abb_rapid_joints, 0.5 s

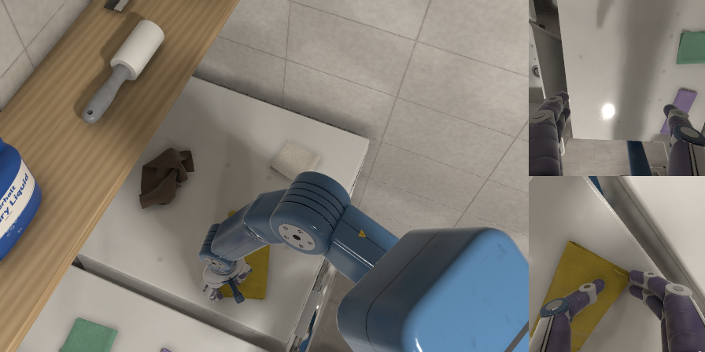R joints 118 6 93 -11 -26 -49, 550 -269 29, -1 -3 -100, 61 79 -3, 32, tips 0 -25 145, 12 24 146, -12 24 146. L joints 129 0 67 0 -61 90, 659 225 228, 0 0 -100, 0 -100 0, 126, tips 0 75 145, 12 -74 147, -12 -74 147. Torso joints 807. Camera 317 136 1320, 18 -47 -86, -92 -39 2
T_ROB_R: MoveAbsJ [118.5,6.4,92.6,-10.7,-25.6,-48.6], vmax, fine, tool0;
T_ROB_R: g_MoveTo 32.3;
T_ROB_R: Set_thumb [0.0,-25.1,145.2];
T_ROB_R: Set_index [11.5,24.5,146.1];
T_ROB_R: Set_middle [-11.5,24.2,146.5];
T_ROB_L: MoveAbsJ [128.8,0.0,66.7,0.1,-61.1,89.9], vmax, fine, tool0;
T_ROB_L: g_MoveTo 126.1;
T_ROB_L: Set_thumb [0.0,75.1,145.4];
T_ROB_L: Set_index [11.5,-74.1,146.5];
T_ROB_L: Set_middle [-11.5,-74.1,146.5];
Set_torso [807.1];

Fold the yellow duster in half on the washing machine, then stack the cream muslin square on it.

T_ROB_R: MoveAbsJ [128.0,15.8,99.0,-19.9,-27.7,-37.1], vmax, fine, tool0;
T_ROB_R: g_MoveTo 32.9;
T_ROB_R: Set_thumb [0.0,-25.1,145.3];
T_ROB_R: Set_index [11.5,24.4,146.3];
T_ROB_R: Set_middle [-11.5,24.4,146.5];
T_ROB_L: MoveAbsJ [128.6,0.0,66.5,0.1,-61.2,89.9], vmax, fine, tool0;
